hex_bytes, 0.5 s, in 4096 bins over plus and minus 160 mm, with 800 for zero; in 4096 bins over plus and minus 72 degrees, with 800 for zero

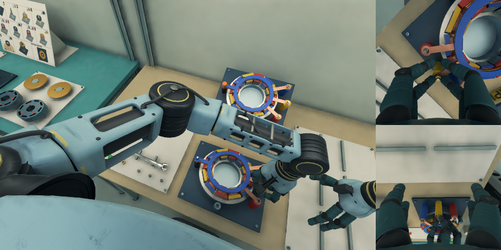R 379 545 98, -24 97 10, -38 0 -92, 112, tips 19 -66 132, 19 66 131, -19 66 131, -19 -66 131. L 235 560 142, -8 100 -5, -51 0 86, 7, tips 19 11 131, 19 -12 131, -19 -13 131, -19 12 131. Base. Camera 1532, 0 83 55, 100 0 0

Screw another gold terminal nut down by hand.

8008008008008008000008008008008008008008008008008008008007EE84D8147CE802A55EEA800800800800800800800800800800800800800800800
